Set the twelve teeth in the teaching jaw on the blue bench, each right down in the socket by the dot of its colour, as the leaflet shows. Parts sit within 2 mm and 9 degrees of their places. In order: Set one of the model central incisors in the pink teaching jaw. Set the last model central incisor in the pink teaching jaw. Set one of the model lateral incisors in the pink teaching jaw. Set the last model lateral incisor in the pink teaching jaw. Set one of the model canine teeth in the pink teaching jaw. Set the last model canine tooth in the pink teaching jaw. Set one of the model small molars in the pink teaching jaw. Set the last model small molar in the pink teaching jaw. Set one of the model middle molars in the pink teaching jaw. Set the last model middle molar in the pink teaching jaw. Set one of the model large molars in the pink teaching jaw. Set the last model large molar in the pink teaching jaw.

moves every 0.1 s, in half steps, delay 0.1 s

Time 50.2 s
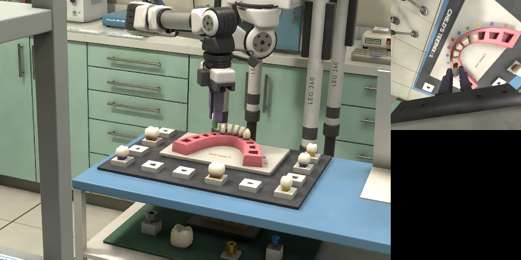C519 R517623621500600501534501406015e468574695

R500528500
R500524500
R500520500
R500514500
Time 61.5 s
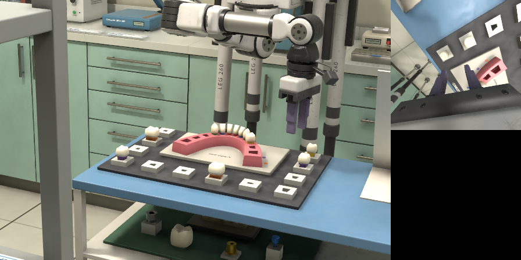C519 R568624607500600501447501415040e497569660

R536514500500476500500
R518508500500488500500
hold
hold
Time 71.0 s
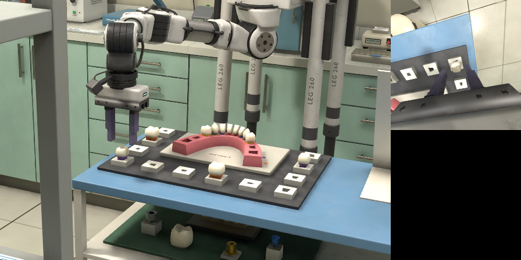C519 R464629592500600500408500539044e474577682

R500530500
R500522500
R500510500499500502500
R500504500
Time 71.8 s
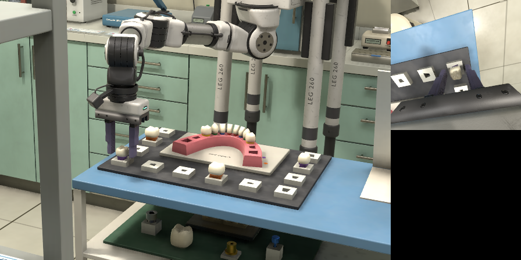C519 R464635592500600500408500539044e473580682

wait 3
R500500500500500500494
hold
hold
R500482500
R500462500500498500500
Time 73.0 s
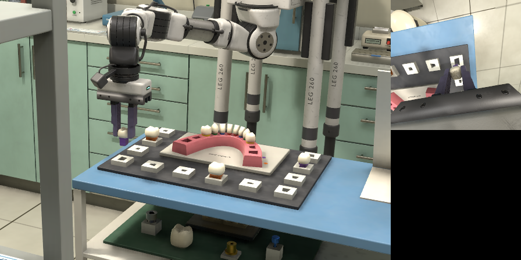C519 R466623593499600499405500530024e474574682

R556468505503426499500
R564488507503414499500
R568500507501408498500
R565502507500406500500
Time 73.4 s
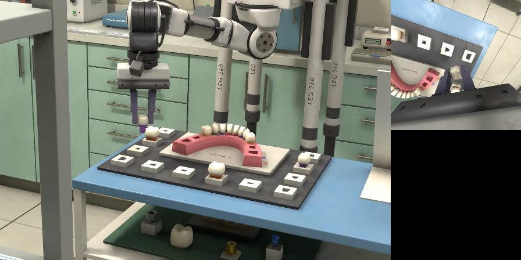C519 R477617594499600500403499477024e475571683

R565500507500406500500
R568500507501406498500
R570500507503406499500
R568502507503406499500
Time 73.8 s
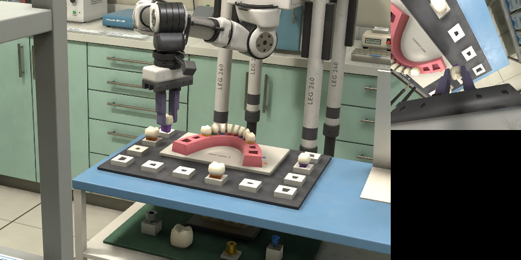C519 R491617595500600500437500422024e475571683

R568500507501406498500
R568500507501406498500
R567500508500406500500
R567500508500406500500
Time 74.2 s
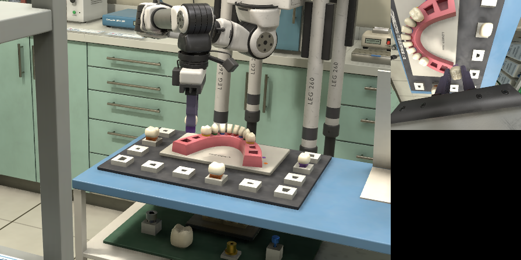C519 R504617597499600501498501400024e476573681

R568500507501406498500
R568500507503406499500e516490481
R568500507503406499500e518484482
R568498507501404498500
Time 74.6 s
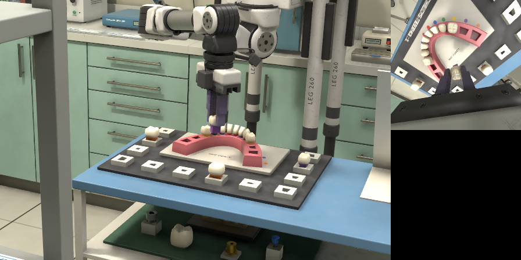C519 R518617598499600501560501420024e478573677

R567502508501406498500
R565504507501408498500
R559508507501418498500
R551508505501432498500
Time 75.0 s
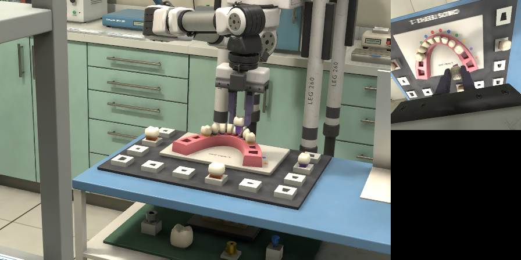C519 R533618600500600502598501479024e482574672

R534508503500452500500
R521506502500470500500
R511504501500486500500
hold
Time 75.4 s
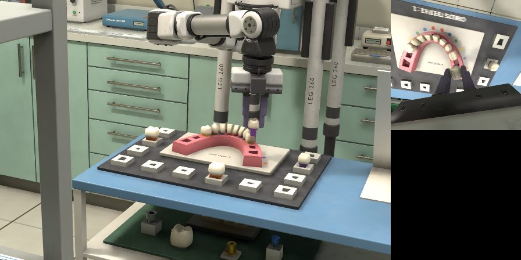C519 R538619600499600502600501503024e484575670

R500500500
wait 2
R499508502
R499516502498500499500
R498526499
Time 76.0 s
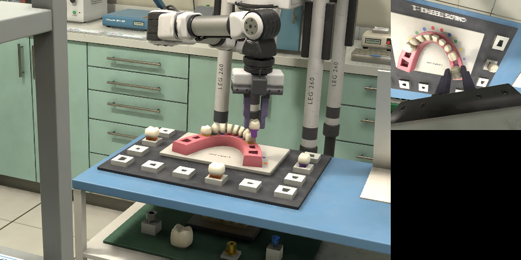C519 R538620601499600502600501503024e484575670

R498530499
R500532500
R500528500
R500524500
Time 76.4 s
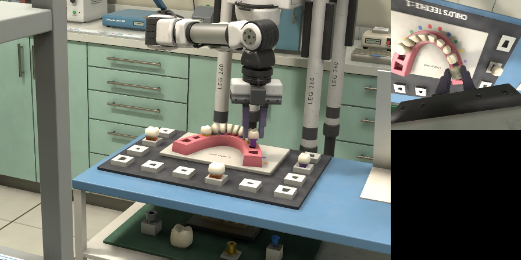C519 R538626600500600501600500504024e483578670

R500520500
R500516500
R500510500
R500506500
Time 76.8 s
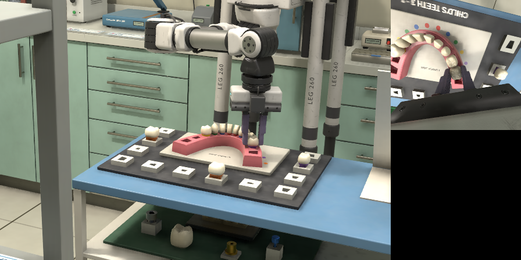C519 R538630600500600501600500504024e482580670

hold
hold
R500502500500500500514
R500502500500500500511
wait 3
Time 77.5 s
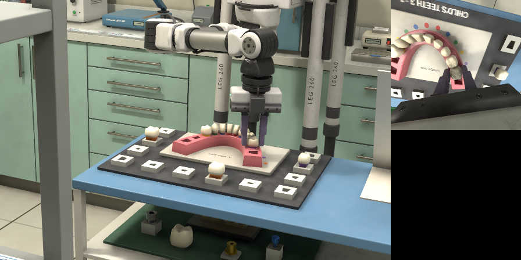C519 R538630601500600501600500504035e482581670

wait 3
R500488500
R500474500
R505462498
R511460496500504500509
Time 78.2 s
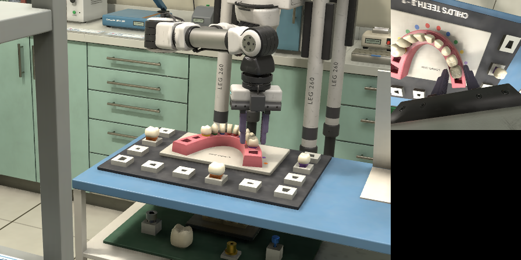C519 R538628600500600501600500504035e482579670

R529468490500512500500
R549480482500522500500
R577496471500532500500
R593508465500540500500
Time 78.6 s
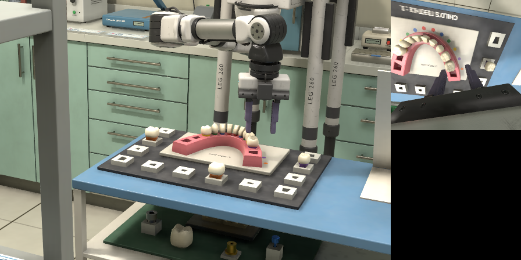C519 R545621598500600501600500493044e489575664

R595518464500542500500
R584522470500538500500
R560522478500526500500
R538516485497516501500
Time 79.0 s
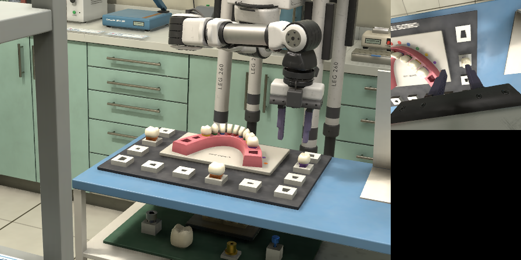C519 R561624592500600501595501469044e500575656

R517508493
R505502498498502499500
hold
R500500500
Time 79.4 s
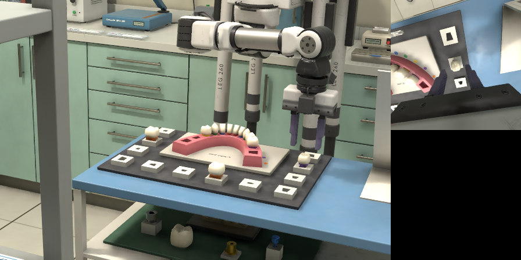C519 R566626590500600500592500462044e503576654

hold
R500506500
R500520500
R500532500500502500500
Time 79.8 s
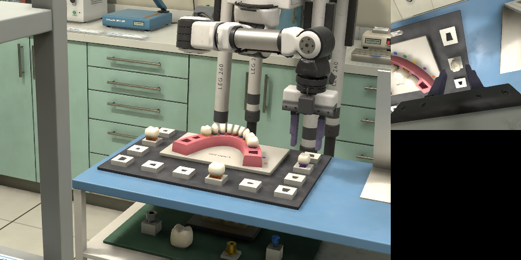C519 R567627590500600500592500462044e503576654

R500536500
R500534500
R498526499
R500516500
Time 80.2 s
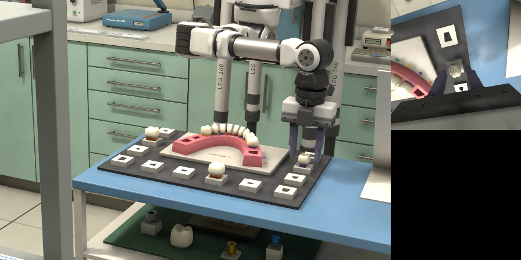C519 R567634590500600500592500461044e503580653

hold
hold
R500500500
R500500500500500500475
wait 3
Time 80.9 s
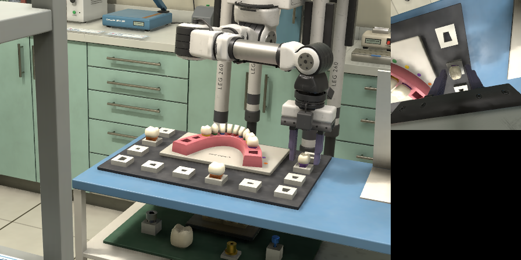C519 R567635590500600500592500461043e503580653

hold
hold
hold
hold
R500500500500500500494
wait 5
R500482500
R497462501
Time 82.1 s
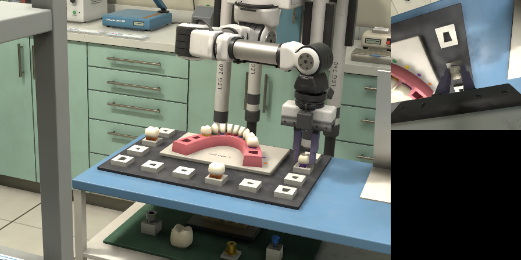C519 R567635590500600500592500461024e503580653

R488438505500502500500
R472426511502504501500
R447428521500510500500
R420442532500514500500
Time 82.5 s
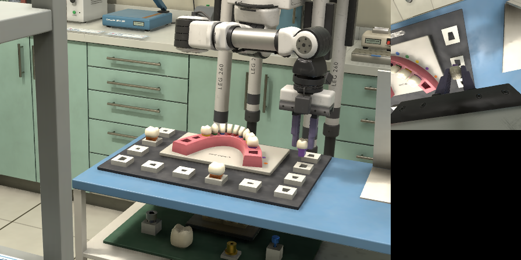C519 R564625591500600500592500460024e502575655

R392466543500520500500
R373486549502522501500
R367500553502524501500
R365502554502524501500
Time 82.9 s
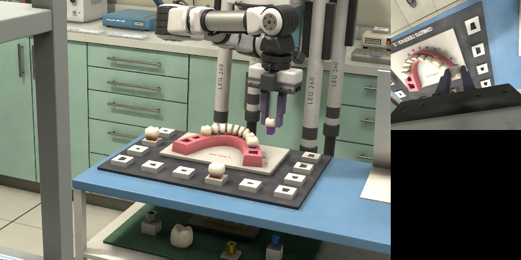C519 R544617599500600500586500449024e487571667

R368500551500524500500
R376500549500524500500
R398502541500522500500
R422504531502520501500
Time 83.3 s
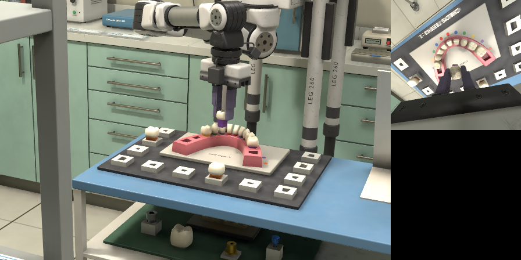C519 R518617609500600500576500435024e473572686

R453506519502516501500
R478510509502512501500
R492508503500506500500
R497506501
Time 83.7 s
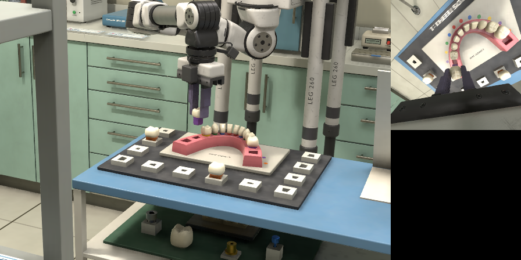C519 R507618614500600501568501427024e468573694

hold
hold
hold
R503510499e498510499
R503520499e497518496
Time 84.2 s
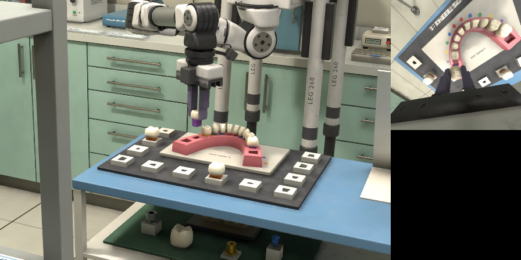C519 R506619614500600500567500426024e468573694

R501528498
R498530499
R500530500
R500528500
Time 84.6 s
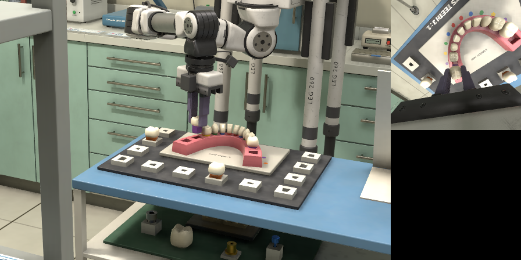C519 R507624614500600500567500426024e467576694

R500524500
R500520500
R501516498
R501512498
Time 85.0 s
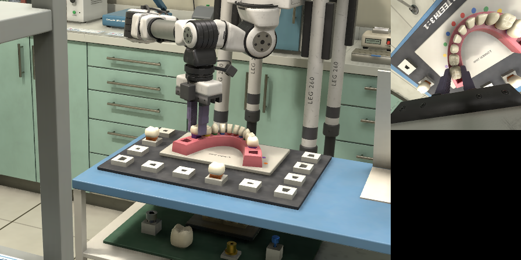C519 R507629614500600501567501426024e467579694

hold
hold
R503502499500500500515
R503502499500500500511
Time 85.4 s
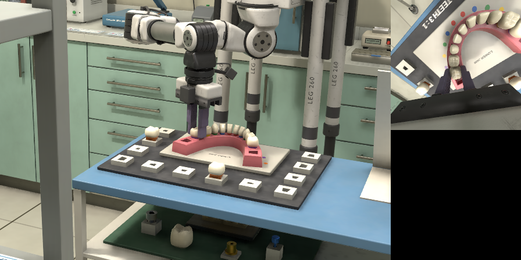C519 R506630614500600501567501426024e467579694

hold
R500502500498500499500
hold
hold
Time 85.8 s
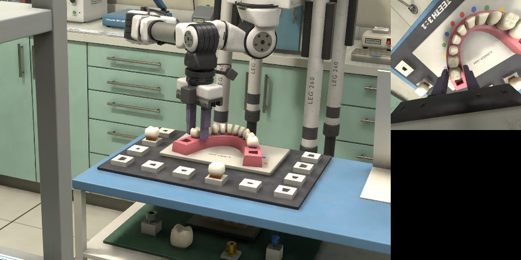C519 R507630614500600500567500426035e467580694

hold
R500488500
R500476500
R497462501500504500500
R494458504500508500513
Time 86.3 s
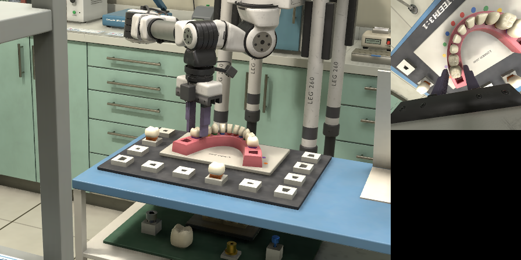C519 R507628614500600500567500426035e467578694

R482466509500524500500
R467480517500540500500
R447492526500562500500
R434498530500578500500
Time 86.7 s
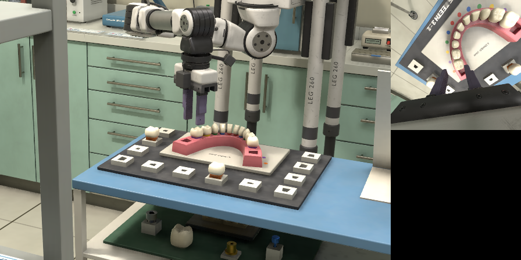C519 R503621616500600500555500416046e466575697

R425506535501588498500
R424512536501590498500
R431518533500582500500
R442520527500568500500
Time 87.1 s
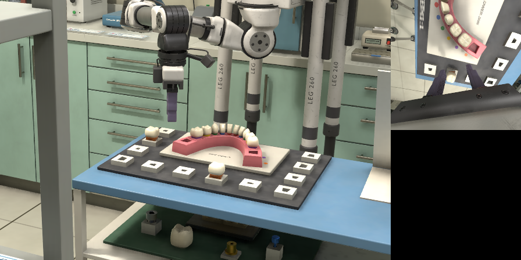C519 R489622622501600500500500400048e463573708

R459520520500548500500
R473516514500530500500
R490510506502514501500
hold
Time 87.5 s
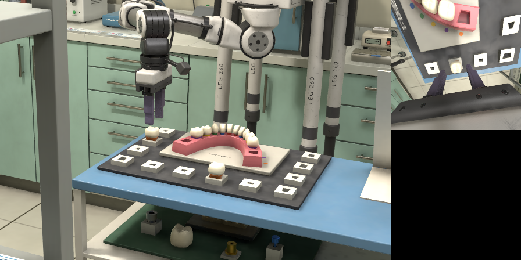C519 R480626627501600500463500407048e462574715

hold
hold
R498512499
R497526501497500501500
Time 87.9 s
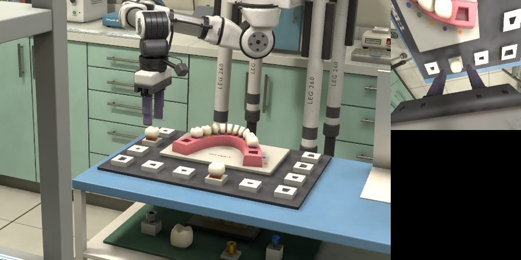C519 R480626627500600501462501408048e462574715

R497536501
R500536500
R501530498
R500522500
